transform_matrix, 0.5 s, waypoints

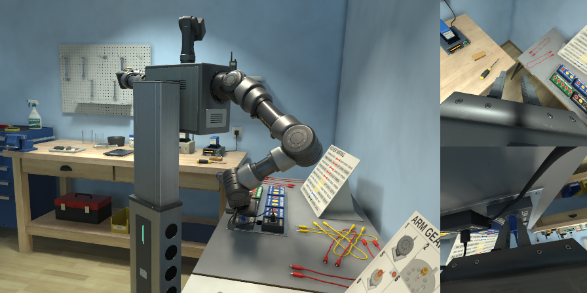R 67 -316 52, 67 38 -64, -50 87 -1, 15. L 474 365 426, 64 -29 -71, -42 -91 0, 32. Base. Camera -856 -1001 513, 74 65 -16, 67 -74 3
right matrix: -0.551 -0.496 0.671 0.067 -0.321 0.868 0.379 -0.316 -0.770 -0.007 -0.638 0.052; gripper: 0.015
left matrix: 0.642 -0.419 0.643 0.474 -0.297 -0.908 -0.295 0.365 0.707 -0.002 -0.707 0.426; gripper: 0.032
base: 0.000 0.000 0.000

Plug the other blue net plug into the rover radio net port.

right matrix: -0.555 -0.495 0.668 0.066 -0.321 0.869 0.378 -0.315 -0.767 -0.005 -0.641 0.048; gripper: 0.000
left matrix: 0.641 -0.419 0.643 0.474 -0.297 -0.908 -0.295 0.365 0.707 -0.002 -0.707 0.426
